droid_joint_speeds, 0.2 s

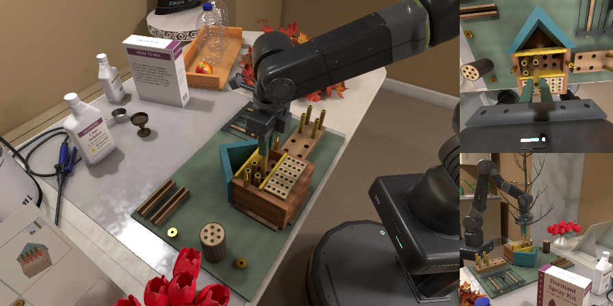R joints 4 26 88 0 66 34, 505 -98 200, -1 0 -100, -62 -78 0, 14. Torso joints 380. Camera 610 354 671, -3 -69 -73, -100 7 -2

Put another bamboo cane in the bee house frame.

[0.00, 0.06, 0.08, 0.00, -0.14, 0.00, 0.93, 0.000]
